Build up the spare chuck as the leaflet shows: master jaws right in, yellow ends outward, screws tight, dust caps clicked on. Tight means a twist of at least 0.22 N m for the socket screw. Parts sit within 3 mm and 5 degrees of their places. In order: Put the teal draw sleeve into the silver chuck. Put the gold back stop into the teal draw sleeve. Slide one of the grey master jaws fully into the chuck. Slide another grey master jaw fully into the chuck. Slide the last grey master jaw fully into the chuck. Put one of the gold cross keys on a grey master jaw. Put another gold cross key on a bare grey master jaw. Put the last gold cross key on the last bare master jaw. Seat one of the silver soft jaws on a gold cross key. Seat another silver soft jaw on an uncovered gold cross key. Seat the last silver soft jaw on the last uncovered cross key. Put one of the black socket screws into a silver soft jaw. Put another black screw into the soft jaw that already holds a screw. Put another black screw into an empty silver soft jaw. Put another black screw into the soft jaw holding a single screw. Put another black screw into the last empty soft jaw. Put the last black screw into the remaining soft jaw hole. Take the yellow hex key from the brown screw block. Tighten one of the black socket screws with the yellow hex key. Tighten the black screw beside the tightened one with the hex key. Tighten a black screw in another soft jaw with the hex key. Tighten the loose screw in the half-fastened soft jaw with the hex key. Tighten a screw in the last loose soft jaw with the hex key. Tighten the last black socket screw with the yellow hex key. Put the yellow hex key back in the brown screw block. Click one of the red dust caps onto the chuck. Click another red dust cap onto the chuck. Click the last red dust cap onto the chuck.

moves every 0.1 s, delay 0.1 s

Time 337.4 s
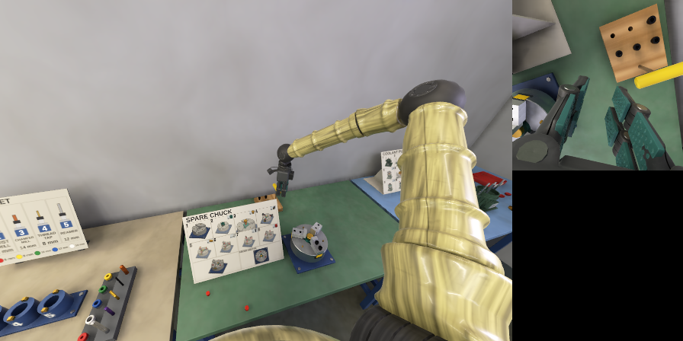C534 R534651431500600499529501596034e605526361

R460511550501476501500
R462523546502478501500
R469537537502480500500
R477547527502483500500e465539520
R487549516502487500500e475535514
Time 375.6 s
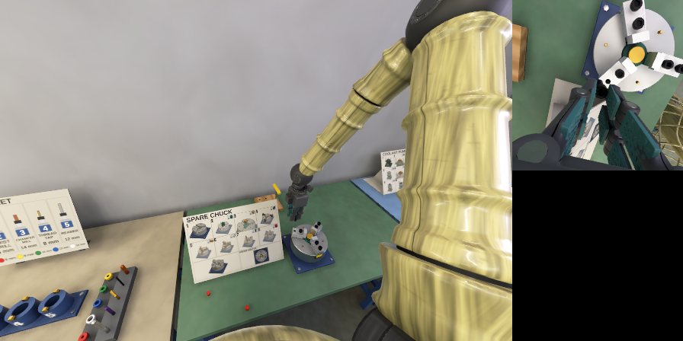C534 R545652384501600501526501404015e581487343

R500521494
R501511498
R500503499
hold
hold
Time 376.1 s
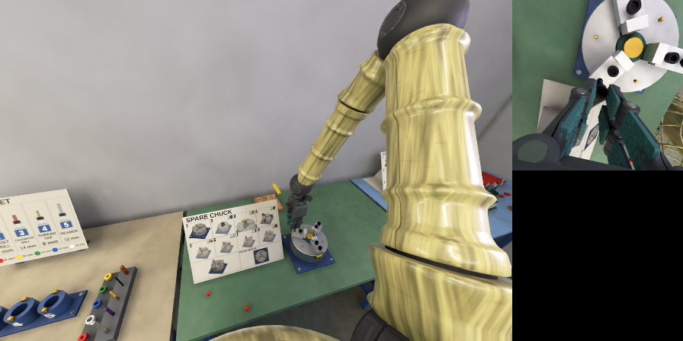C534 R544660380500600501525500403015e572490348

hold
hold
hold
R500499500
hold
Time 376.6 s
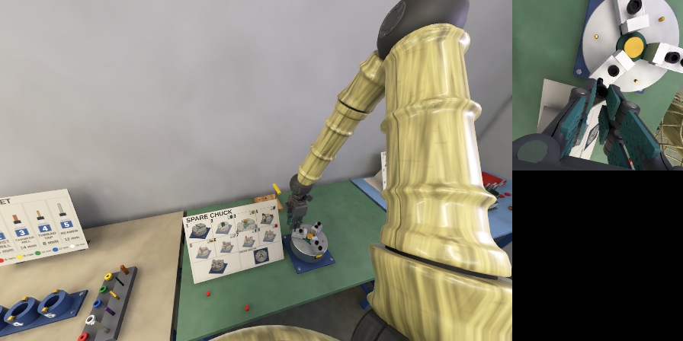C534 R544660380501600501525500403015e572490348

hold
R499500500
R499502500
R499503500499500499500
R499503500498500499500
R500503500498500499500
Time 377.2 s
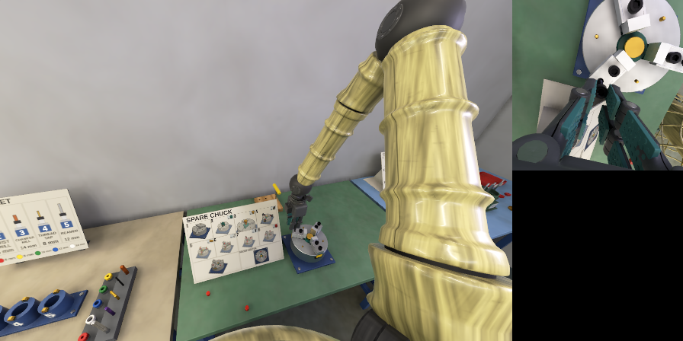C534 R544660381501600500525500403015e572490349

R500505499
R499505499
R499505499
R499505500
R500505500
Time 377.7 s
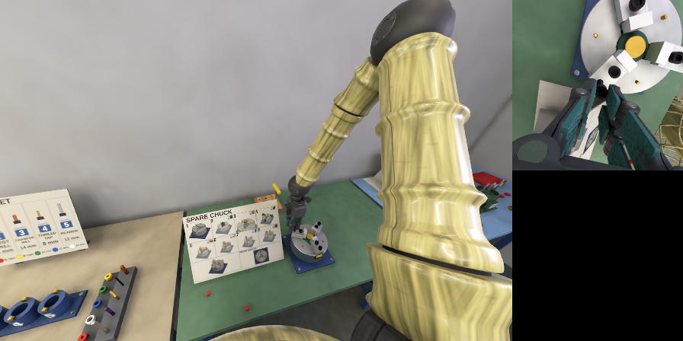C534 R544663381502600498525498403015e571493351

R500505500
R500506499
R500506499
R500505500
R499505500
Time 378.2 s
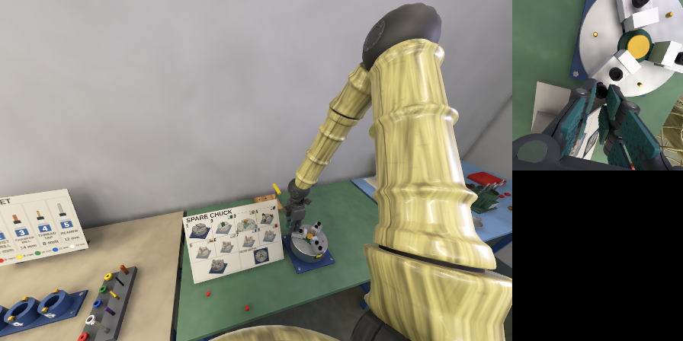C534 R544666381502600498525498403015e569495353

R499505500
R500505500
R500504500
hold
R500500500500500500500
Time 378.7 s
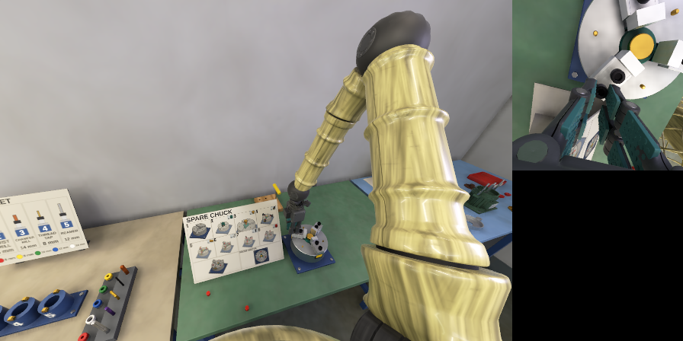C534 R544669381502600498525497403015e567497355

hold
hold
hold
hold
hold
